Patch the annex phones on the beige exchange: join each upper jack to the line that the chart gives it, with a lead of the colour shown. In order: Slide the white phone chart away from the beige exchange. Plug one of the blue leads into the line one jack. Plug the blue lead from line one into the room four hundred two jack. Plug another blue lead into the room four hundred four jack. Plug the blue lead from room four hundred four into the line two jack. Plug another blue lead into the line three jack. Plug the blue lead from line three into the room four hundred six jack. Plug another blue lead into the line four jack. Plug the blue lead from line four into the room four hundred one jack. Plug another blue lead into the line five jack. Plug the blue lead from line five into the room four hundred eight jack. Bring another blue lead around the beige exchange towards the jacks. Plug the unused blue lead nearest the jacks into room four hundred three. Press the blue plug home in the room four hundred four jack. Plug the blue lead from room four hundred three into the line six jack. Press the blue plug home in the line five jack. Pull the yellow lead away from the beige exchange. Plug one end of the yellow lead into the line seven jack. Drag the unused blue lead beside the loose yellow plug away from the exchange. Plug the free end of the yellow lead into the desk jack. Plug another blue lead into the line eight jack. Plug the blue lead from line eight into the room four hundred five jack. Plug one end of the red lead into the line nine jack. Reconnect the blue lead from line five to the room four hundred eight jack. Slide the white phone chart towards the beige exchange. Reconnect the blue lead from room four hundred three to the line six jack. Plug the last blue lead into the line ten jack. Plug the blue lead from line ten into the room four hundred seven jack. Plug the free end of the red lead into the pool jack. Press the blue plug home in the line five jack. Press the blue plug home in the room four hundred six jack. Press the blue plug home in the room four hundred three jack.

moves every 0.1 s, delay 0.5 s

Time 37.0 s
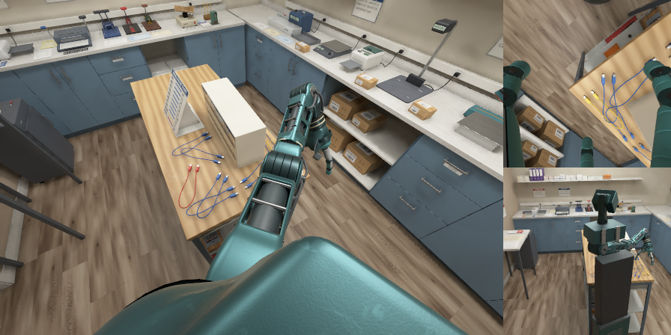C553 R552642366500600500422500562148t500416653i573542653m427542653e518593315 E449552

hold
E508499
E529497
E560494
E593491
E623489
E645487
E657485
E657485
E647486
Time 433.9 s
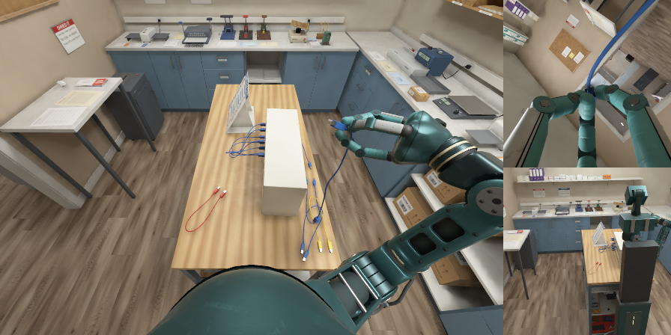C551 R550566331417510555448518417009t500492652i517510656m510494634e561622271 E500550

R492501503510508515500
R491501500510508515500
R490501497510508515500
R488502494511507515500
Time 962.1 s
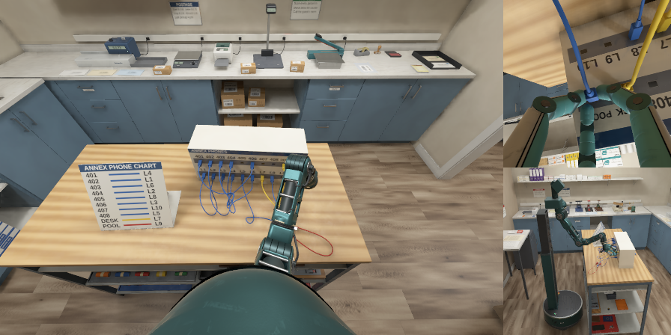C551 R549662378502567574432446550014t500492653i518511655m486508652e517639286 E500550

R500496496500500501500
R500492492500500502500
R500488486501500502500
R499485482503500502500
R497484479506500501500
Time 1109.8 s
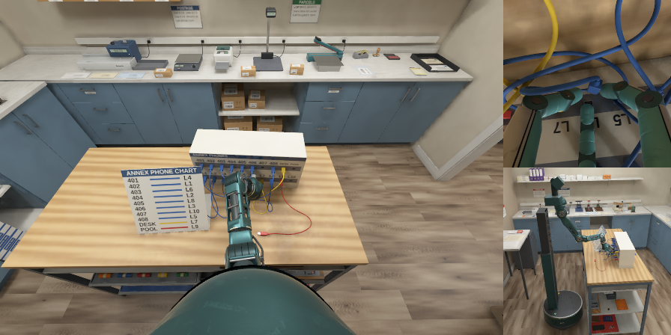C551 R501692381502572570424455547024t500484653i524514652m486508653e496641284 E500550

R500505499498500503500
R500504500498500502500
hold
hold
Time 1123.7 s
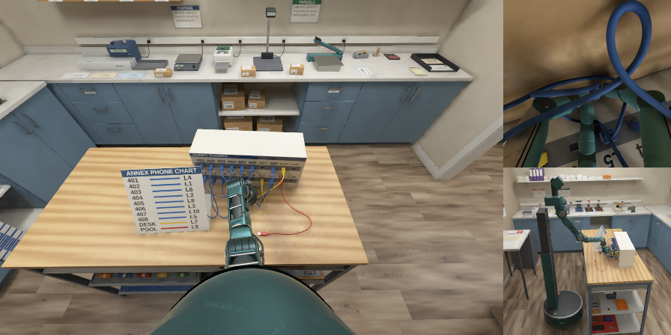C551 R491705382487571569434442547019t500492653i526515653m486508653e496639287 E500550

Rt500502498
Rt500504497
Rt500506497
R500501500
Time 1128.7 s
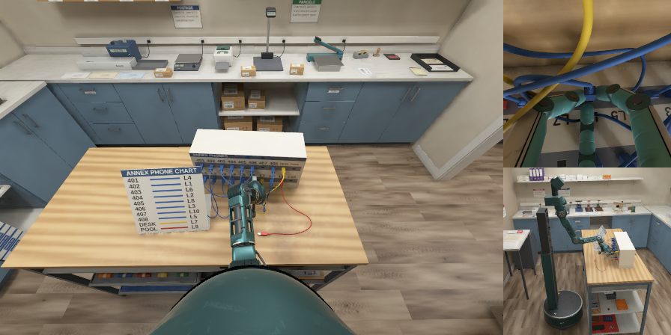C551 R502692380496562578416455531014t500489653i517510654m486508653e498646275 E500550

hold
R500499500
hold
R500499501
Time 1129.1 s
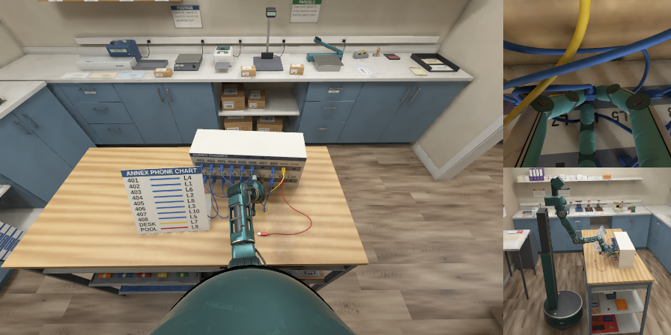C551 R502692382496561579416455531014t500489653i517510654m486508653e498645276 E500550

hold
hold
hold
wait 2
R500500501
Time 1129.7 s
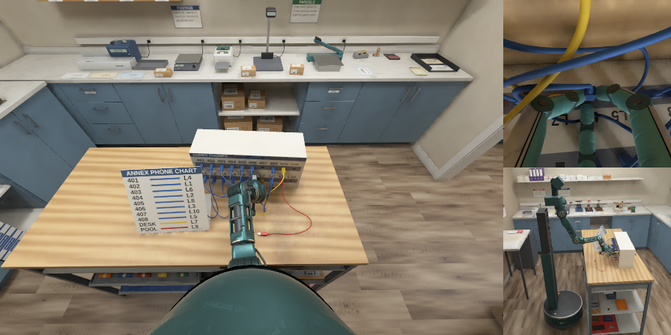C551 R502692382496561579416455531014t500489653i517510654m486508653e498645276 E500550

R500500502
R500499503
hold
R500499502
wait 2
R500499502501500500500
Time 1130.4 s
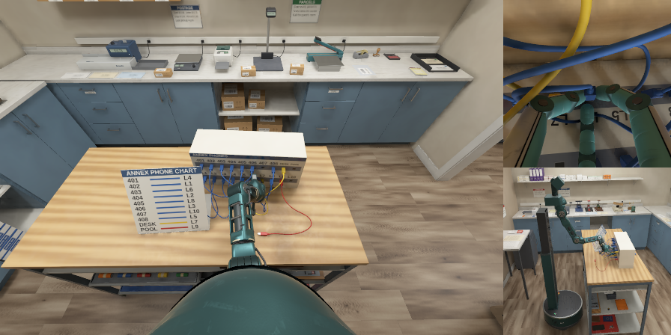C551 R502692382496562579416455531014t500489653i517510654m486508653e498645277 E500550

hold
R501499502502500499500
R501499502503500499500
R500499502503500500500
R500498503
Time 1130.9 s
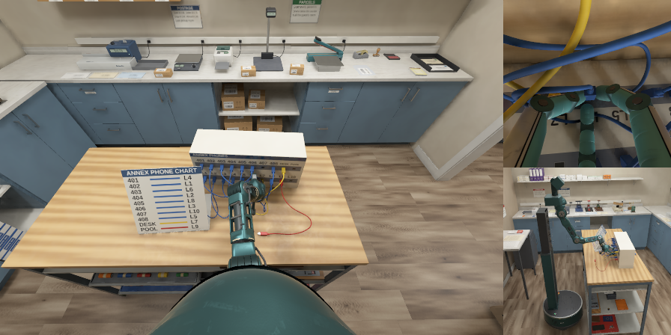C551 R502691383496562579416455531014t500489653i517510654m486508653e498645277 E500550

R501498504502500500500
R501498504502500500500
hold
R500500503501501500500
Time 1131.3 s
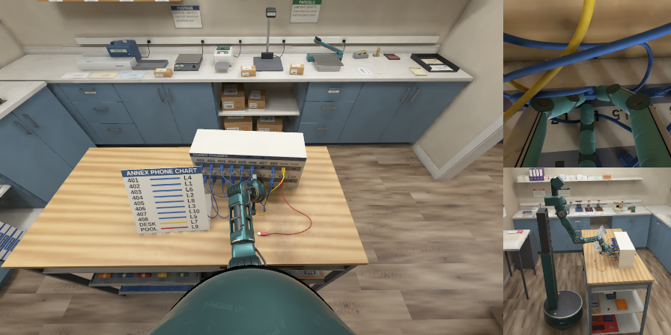C551 R502691383496560580415456530014t500489653i517510654m486508653e498645277 E500550

hold
R500499503
hold
hold
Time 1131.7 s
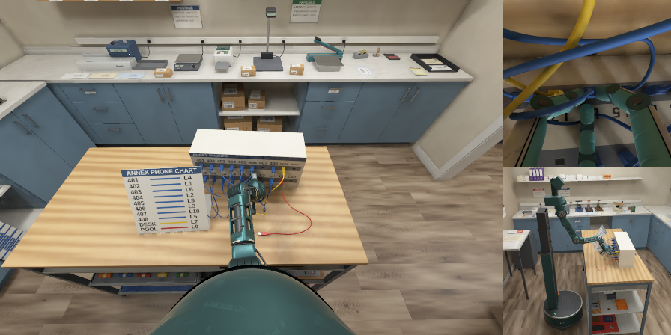C551 R502690383496558581415455528014t500489653i517510654m486508653e498645276 E500550

hold
R499500502501500500500
R499500503
hold
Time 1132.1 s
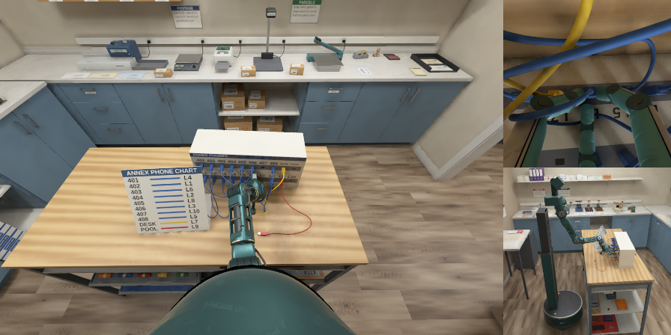C551 R503691384497558582416454529014t500489653i517510654m486508653e498645277 E500550

R500501503
R500501503500500500500
R499501503499500500500
R499502502
R499502502498500500500
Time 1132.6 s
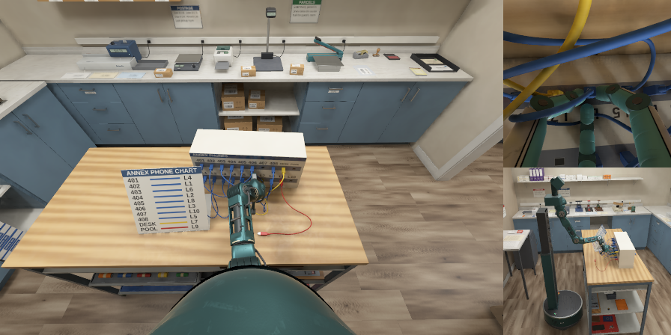C551 R502691384497557582416454528014t500489653i517510654m486508653e498645276 E500550

hold
hold
R500501502
R500500501
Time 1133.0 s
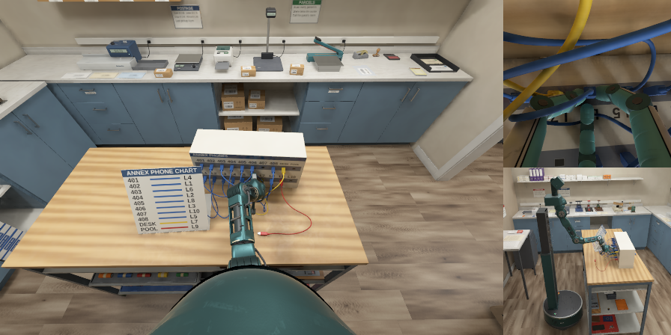C551 R502691384497558582416455529014t500489653i517510654m486508653e498645277 E500550

hold
hold
Rt500504499i505503500
Rt500506499i510506500
Rt500509498i510506499m499501499
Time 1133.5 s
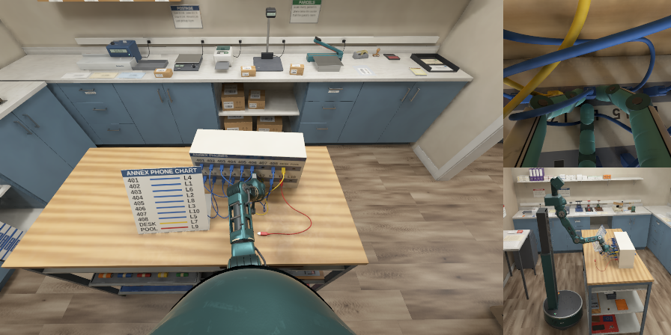C551 R502691384497559581416455530014t500489653i517510654m486508653e498645278 E500550

Rt500509497i510506499
Rt500506497i502501500
Rt500502498i496498501m500500501
Rt500499498i494496501
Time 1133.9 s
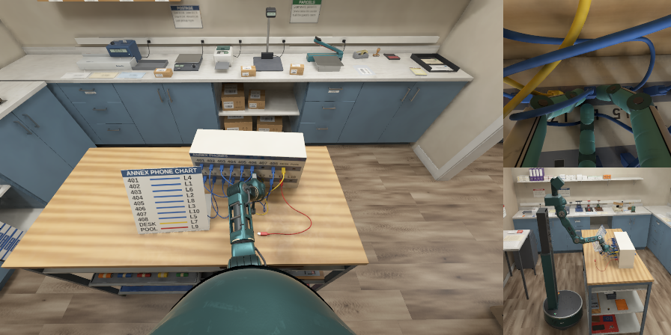C551 R502691384497559581416455530015t500490653i519511654m487508653e498645277 E500550

Rt500495499
Rt500494500i495497500
Rt500494501i493496499
Rt500497503i497498500
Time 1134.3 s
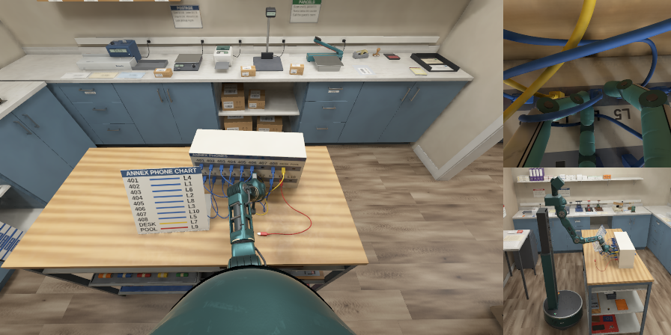C551 R502691384497559580416455530019t500495652i528516653m486508652e498645277 E500550

Rt500502501i501500500
Rt500504500i503502500m499501500
Rt500505499i502501500m498501500
Rt500506499
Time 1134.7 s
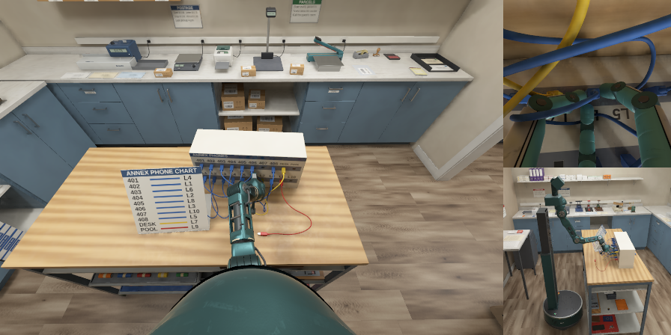C551 R502691384497559581416455530018t500489651i522513654m487508653e498645277 E500550

Rt500507498m498501500
Rt500507497i499499499
Ri498499499
R499499499t500505497i497498499m500500501
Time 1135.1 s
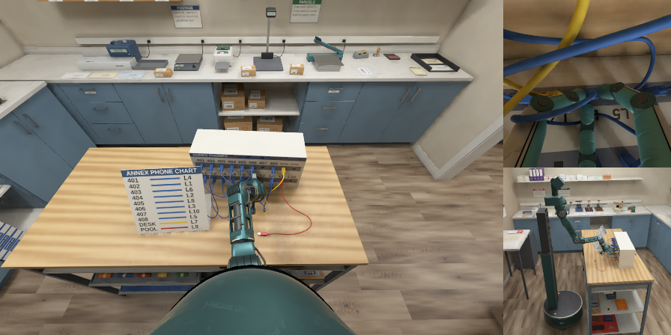C551 R502691384497559581416455530017t500490653i522513654m487508652e498645277 E500550

R499499498t500503497i496498499
R498500497
R498500495t500498500i499499500m501499499
R499501494t500498501
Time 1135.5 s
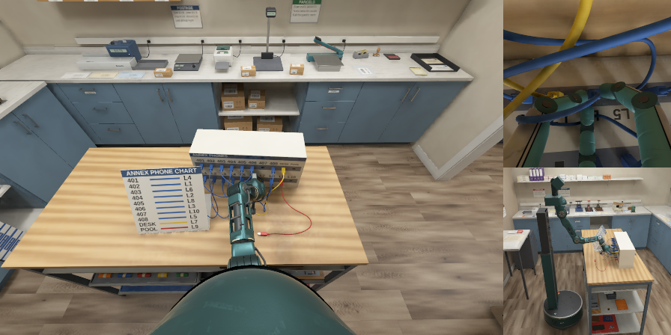C551 R502691384497559581416455530017t500493653i523513654m485508652e498645277 E500550

R500501494t500498502
R500501496t500500501i498499499
R499500497t500502500i499499500
R499500497t500502499
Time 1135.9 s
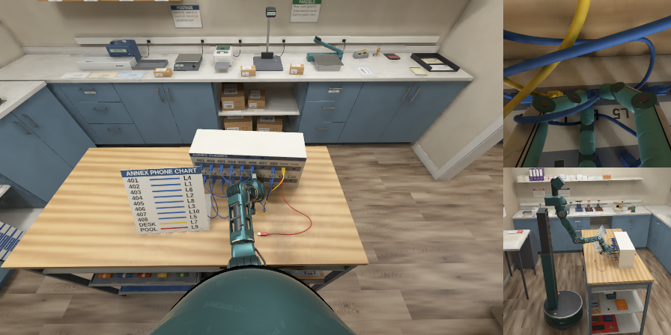C551 R502691383497559581416455530017t500492652i522513654m485508653e498645276 E500550

R499500496t500503498i501500500
R499500496t500504497
R499500496
Rt500502498
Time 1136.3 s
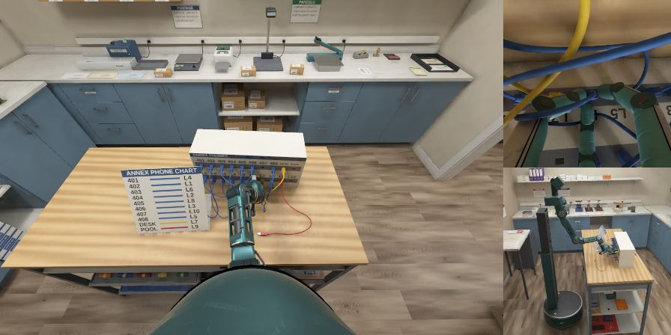C551 R502691381497559581416455530017t500490654i521512654m487508652e498646275 E500550

Rt500500499
Rt500498501
Rt500496503
Rt500495504
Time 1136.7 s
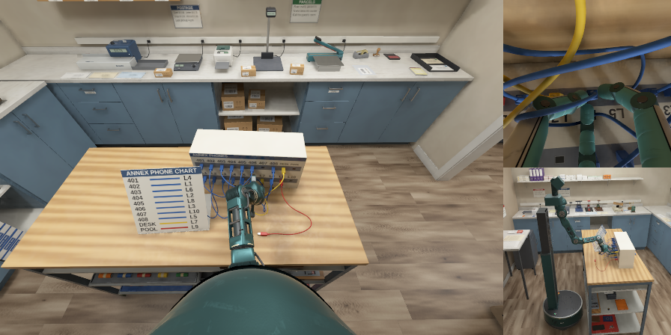C551 R502691380497559581416455530015t500493652i521512654m487508652e498646273 E500550

R499501500t500495504
R498502501t500498502
R498502501t500502499
Rt500505497
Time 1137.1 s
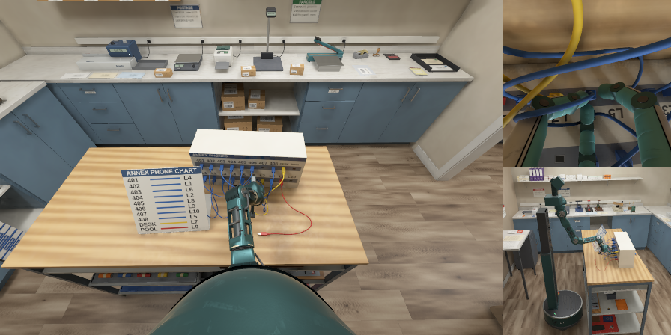C551 R501691379497559581416455530015t500493651i521512654m487508652e498647273 E500550

Rt500507494
Rt500508493
Rt500507494
Rt500500499i489494499
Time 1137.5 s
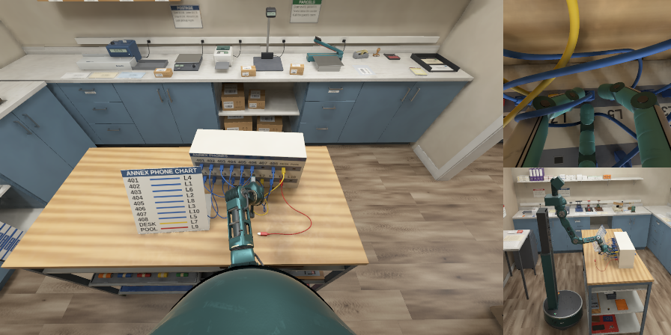C551 R501692380497559581416455530018t500488655i521512654m487508652e498647273 E500550

Rt500496504i486492496
Rt500493507i486492496
Rt500495506i484491493
Rt500495506i484491491
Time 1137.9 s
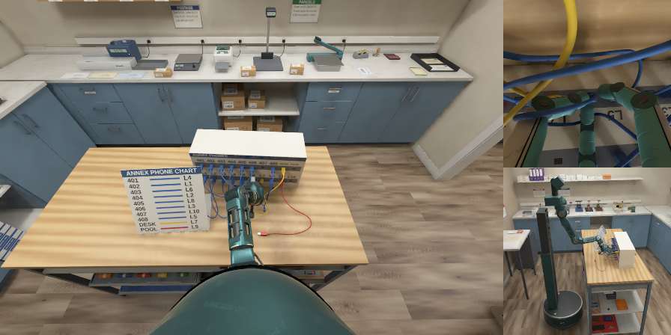C551 R501692380497559581416455530013t500495649i521512654m487508652e498647273 E500550

Rt500495504i483490489
Rt500498501i483490488
Rt500501496i484491487
Rt500499496i499500500
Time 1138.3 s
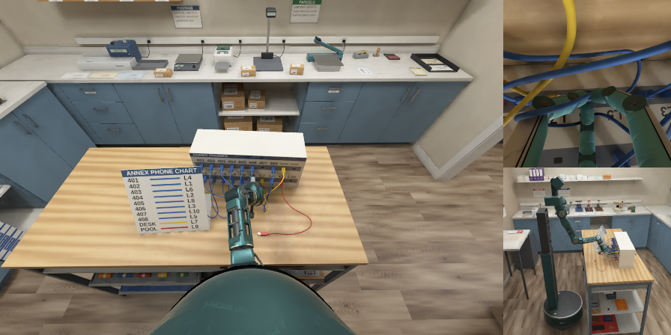C551 R501692380497559581416455530007t500492653i511506652m487508652e498647273 E500550

Rt500499496i507504506
Rt500504493i510506508
Rt500506496
Rt500506500
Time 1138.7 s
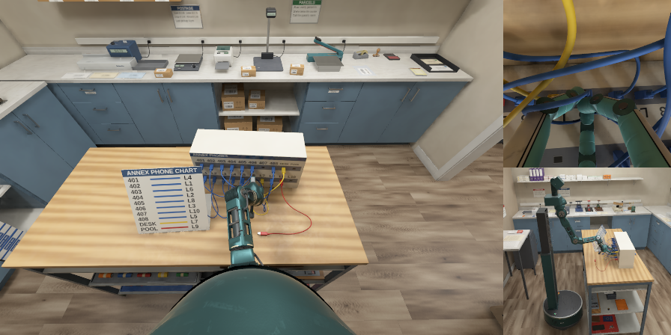C551 R501692380497559581416455530007t500487657i494496642m487508652e498647273 E500550

Rt500505501
hold
hold
Rt500502499i514508509
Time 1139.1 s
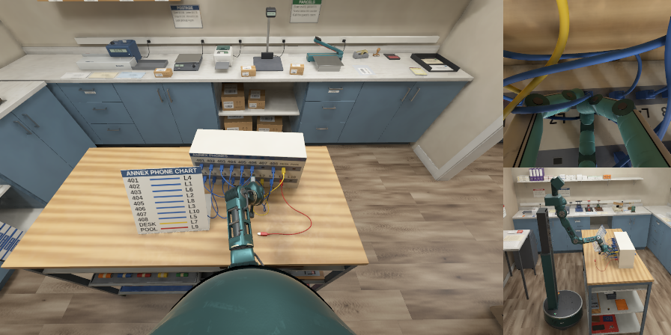C551 R501692380497559581416455530006t500487651i495497643m487508652e498646273 E500550

hold
hold
Ri518510509
Ri519511508
Ri519511508
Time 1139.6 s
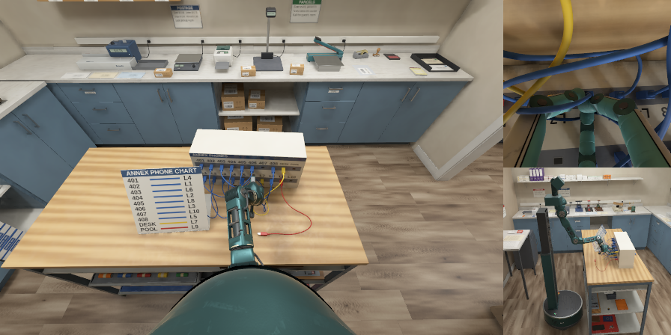C551 R501692380497559581416455530005t500487654i497498644m487508652e498647273 E500550

Ri520511508
Ri520511507
hold
hold
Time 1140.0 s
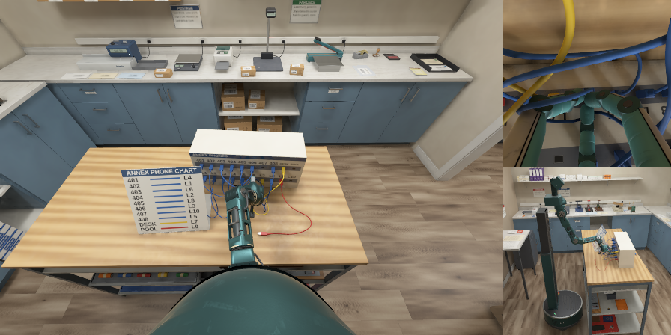C551 R501691380497559581416455530005t500488653i505503650m487508652e498647274 E500550

Ri512507505
Ri492495498
Rt500501500i486492496
Ri497499497
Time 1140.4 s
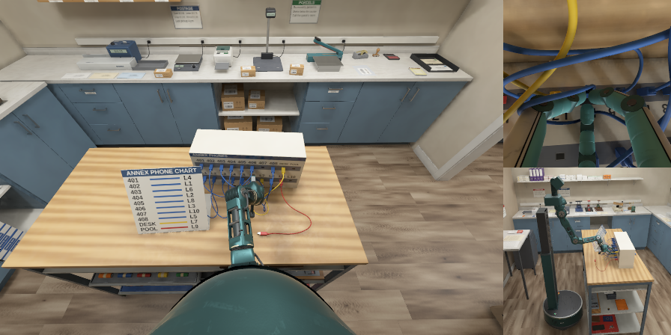C551 R501691380497558581416455530009t500489653i510506652m487508652e497647274 E500550

Ri491495497
hold
hold
Rt500500499i492495497
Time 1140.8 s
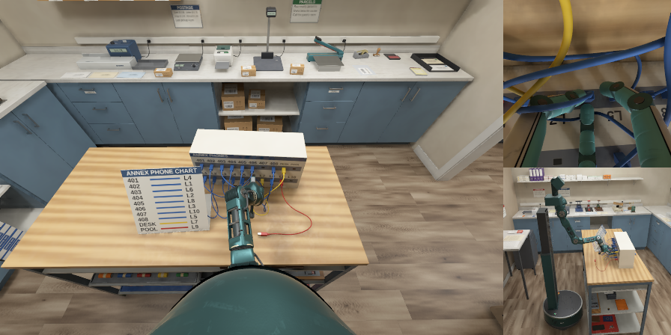C551 R501692379497559580416455530017t500489653i521512657m487508652e498647273 E500550

Ri488493495
Ri486492493
Rt500503499i487492493
Rt500505498i488493492
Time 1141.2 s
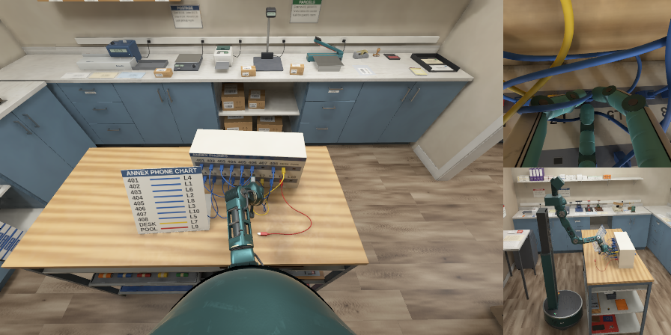C551 R501692380497559581416455530011t500490653i513508654m487508652e498647273 E500550

Rt500507498i490494493
hold
hold
hold
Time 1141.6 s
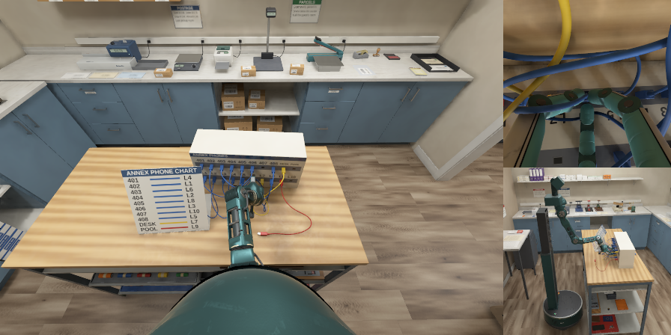C551 R501692380497559581416455530008t500488653i508505653m487508652e498647273 E500550

R500499501
R500498501
R501498501
R501498502
R501499504
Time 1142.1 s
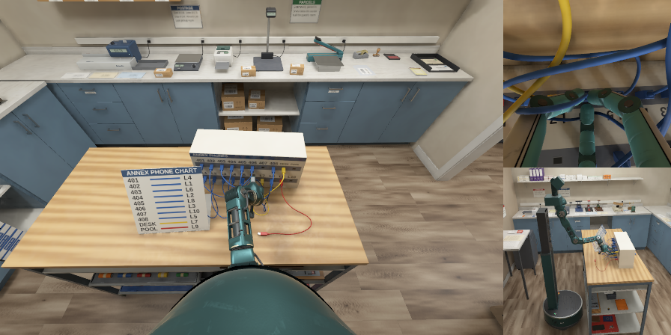C551 R501692380497559581416455530008t500488653i508504652m487508652e498647273 E500550

R500499505
R501499506
R501499508
R501500509
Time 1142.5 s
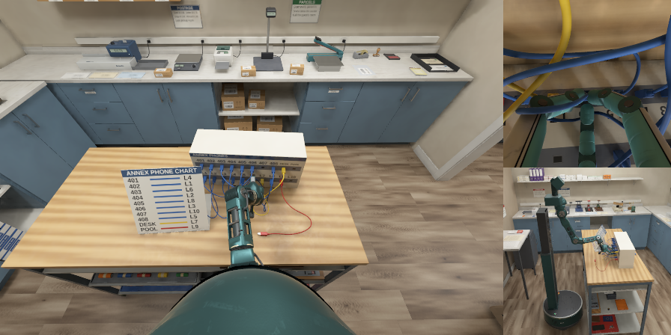C551 R501691380497559580416455530007t500488653i508504652m487508652e498647273 E500550

R501499509t500503499i501501501
R501499509t500504498i502501502
R501499509t500505497i502501502
R500499510t500506496
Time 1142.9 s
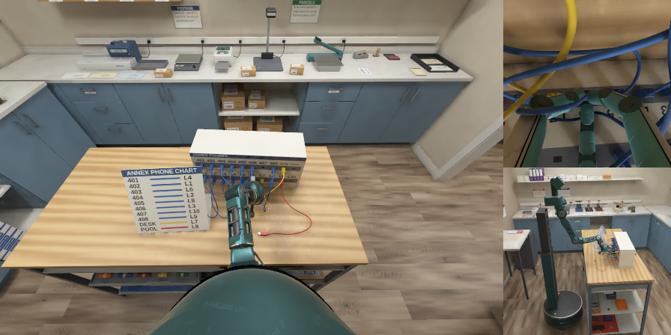C551 R501691380497560580416455530008t500488653i508505652m487508652e498646274 E500550

Rt500506496
Rt500506496i498499499
hold
hold
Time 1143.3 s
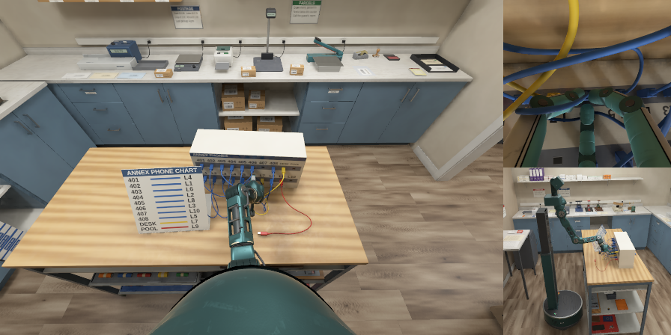C551 R501691382497560580416456530009t500489653i510506653m487508652e498646276 E500550

R500500507
hold
R501500507
hold
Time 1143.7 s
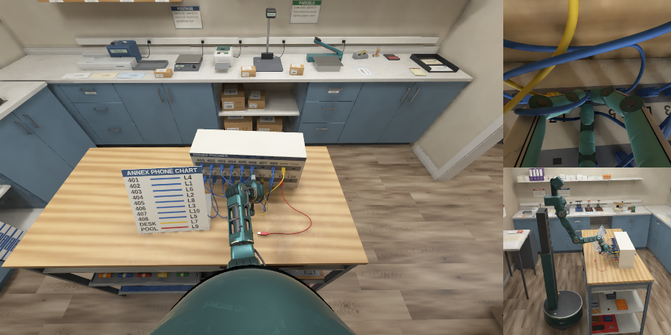C551 R501691382497560580416455530009t500490651i511506653m487508652e498646277 E500550

R502500507
R502499507
R502499508
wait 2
R501499505
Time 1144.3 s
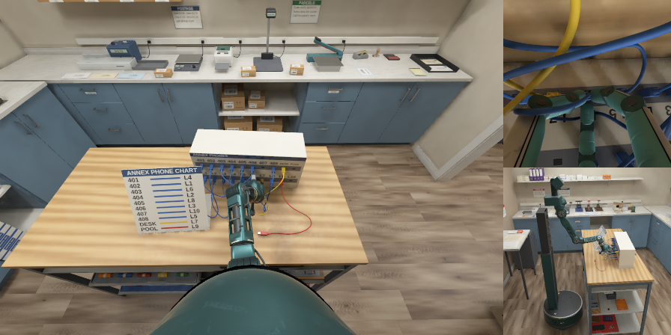C551 R502691382497560580416455530009t500491651i511506653m487508652e498645277 E500550

R501499502
R500500500
R500500499t500495505i494497498
Rt500492507i491495497
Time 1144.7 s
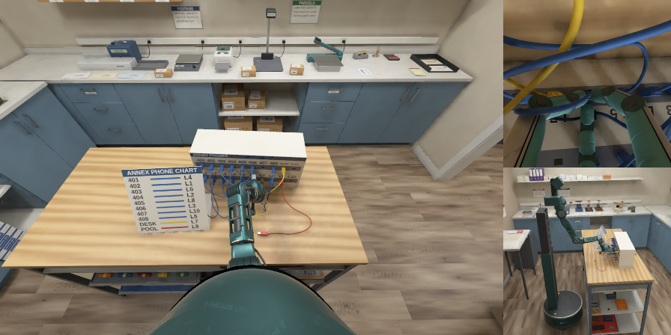C551 R502691383497560580416455530009t500492650i512507653m487508652e498645277 E500550

Rt500491507i489494496
Rt500492505i488493494
Rt500498500i489493493
Rt500505495
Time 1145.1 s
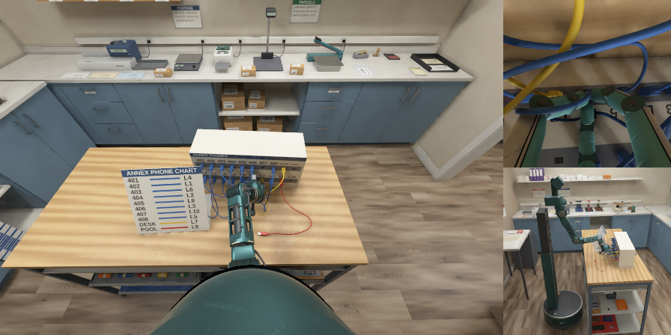C551 R502691382497559580416455530007t500493650i512507654m487508652e498646275 E500550

Rt500492500i505503499
Rt500485502i509505500
Rt500484503i509505499
Rt500497501i509505499
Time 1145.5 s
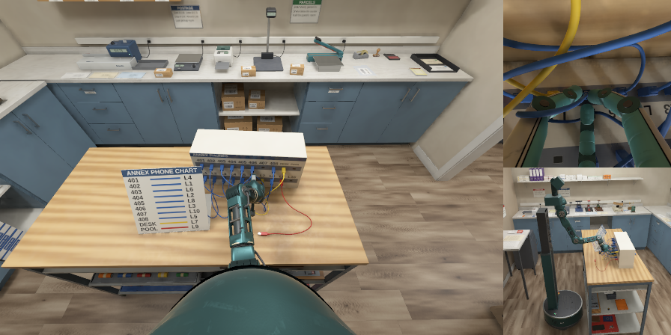C551 R502691381497559580416455529012t500482658i508505653m487508652e498646275 E500550

Rt500508499i509505501
Rt500512497i505503502
Rt500511496
Ri499500500
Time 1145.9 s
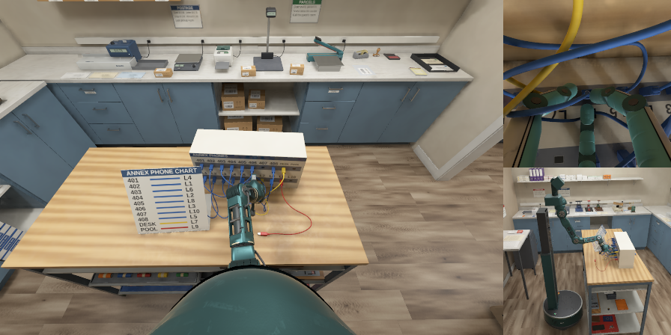C551 R502690382497559581416455529021t500473657i513507652m487508652e498646275 E500550

Rt500504498
hold
Rt500501499
hold
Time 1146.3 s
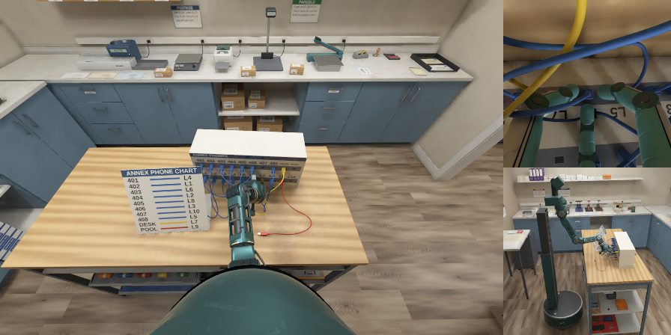C551 R502690381497559581416455530023t500480656i521512652m487508652e498646275 E500550

hold
R499499498
R499499497
R498498495
R498497494
R498495493
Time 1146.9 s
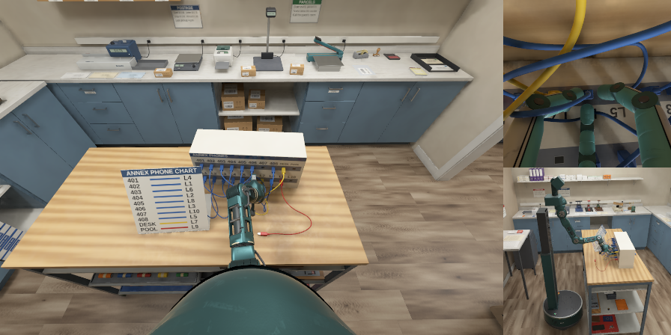C551 R502691381497559581416455530019t500486653i521512652m487508652e498646275 E500550

R498495493
R499496495
hold
R500499499
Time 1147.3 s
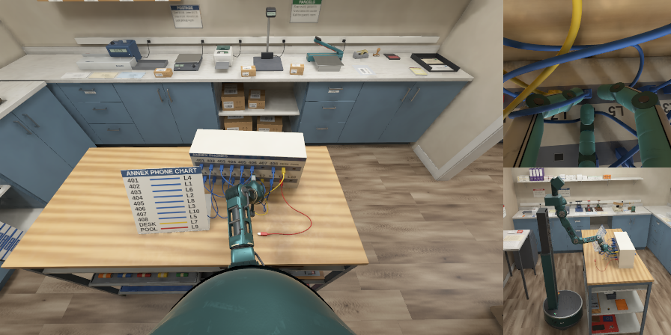C551 R501690380497559581416455530019t500486653i521512652m487508652e498646274 E500550

hold
R500499499
R501497498
R503495497
